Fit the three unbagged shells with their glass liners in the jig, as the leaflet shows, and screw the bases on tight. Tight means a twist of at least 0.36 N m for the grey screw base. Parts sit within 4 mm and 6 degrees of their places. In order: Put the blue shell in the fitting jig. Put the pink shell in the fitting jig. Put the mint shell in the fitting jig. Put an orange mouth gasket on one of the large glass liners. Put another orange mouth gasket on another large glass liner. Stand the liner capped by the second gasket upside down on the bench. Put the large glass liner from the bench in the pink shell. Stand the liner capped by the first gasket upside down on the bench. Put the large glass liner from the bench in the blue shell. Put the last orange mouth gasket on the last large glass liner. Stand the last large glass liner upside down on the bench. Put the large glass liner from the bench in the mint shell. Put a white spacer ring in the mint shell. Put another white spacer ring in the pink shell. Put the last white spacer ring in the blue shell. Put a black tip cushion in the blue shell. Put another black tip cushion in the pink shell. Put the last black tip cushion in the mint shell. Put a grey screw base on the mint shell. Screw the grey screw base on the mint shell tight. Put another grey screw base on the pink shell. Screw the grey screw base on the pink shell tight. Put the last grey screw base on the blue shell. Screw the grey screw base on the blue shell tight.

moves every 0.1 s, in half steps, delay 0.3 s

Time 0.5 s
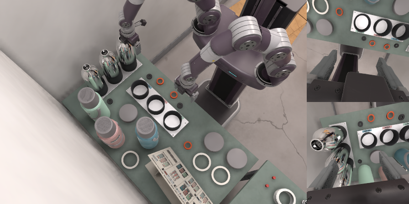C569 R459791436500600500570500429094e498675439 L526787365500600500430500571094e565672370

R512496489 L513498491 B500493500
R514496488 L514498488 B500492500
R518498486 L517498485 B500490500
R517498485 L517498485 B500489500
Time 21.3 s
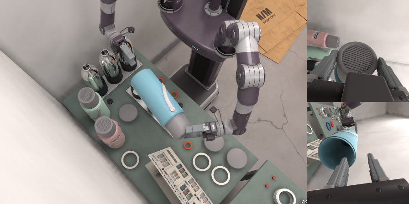C569 R465757395556500417501400500045e455693455 L521772313401500489500400500092e579711351

R500498504 L501494506
hold
hold
hold
R504500495
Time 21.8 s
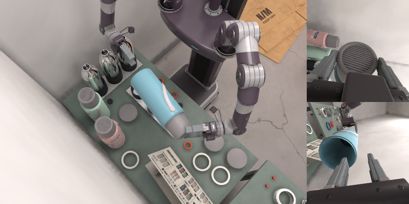C569 R465757395556500417501400500045e455693455 L521772313401500489500400500092e579711351

R509502487499500498497
R516506474499500498507
R524508463497498499500
R528506459
R529502456499500498495
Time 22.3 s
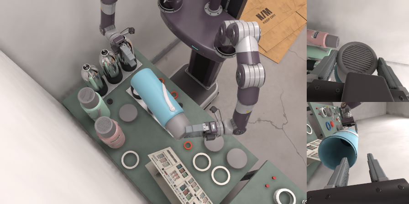C569 R466758394556500417500400500042e455694454 L521772313401500489500400500092e579711351

R531498455
R534496456
R533496459
R528496463
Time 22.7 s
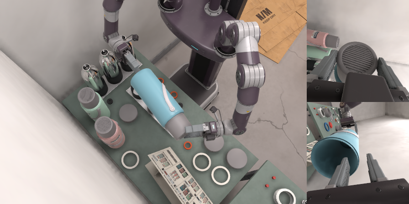C569 R471759384557499418499400501037e458696447 L521772313401500489500400500092e579711351

R520494474
R514494484500502500503
R506496495
R503498501498500501495
